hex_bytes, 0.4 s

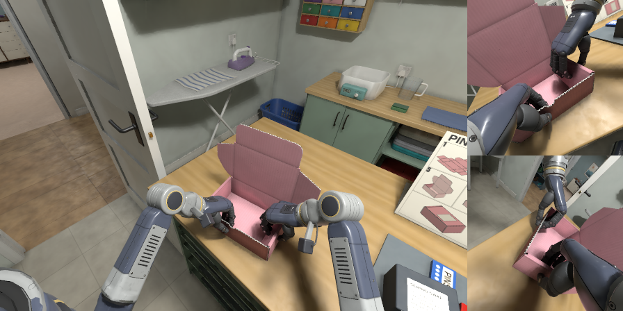R 120 585 338, -2 100 1, -81 -2 58, 20, tips 16 31 121, 21 65 123, 4 68 123, -13 73 122, -27 75 109. L -20 588 361, 22 96 -15, -68 5 -73, 0, tips 16 -41 124, 20 -54 125, 5 -52 125, -12 -51 119, -28 -50 109. Base. Head 14 40. Camera 1488, 0 64 76, 100 0 0

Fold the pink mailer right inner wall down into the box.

7F7802811816802801E7C7F17518558038438198008138128007DB8007FF7DB8007FD8007FE800800800FFF7F17F87F5800800800800800800800800800800800800800800800800800
